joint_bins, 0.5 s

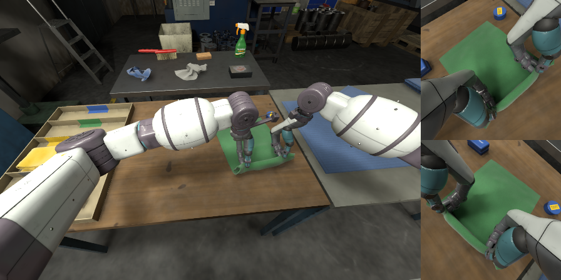R joints 65 64 -47 110 76 -89 19, 552 -349 855, -58 -9 -81, 75 33 -58, 0, tips 23 50 152, 29 70 154, 6 68 153. L joints 88 15 -78 104 64 -93 84, 525 -185 859, -59 -9 -80, -81 8 58, 1, tips 23 -50 152, 29 -71 154, 6 -70 153. Torso joints 454. Base. Head -6 50. Camera 205 -8 1407, 63 -6 -77, -10 -100 0

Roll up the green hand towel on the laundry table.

145 98 115 85 136 86 120 0 128 128 128 128 128 128 128 128 128 119 125 140 91 164 129 99 0 128 128 128 128 128 128 128 129 128 128 128 128 128 128 128
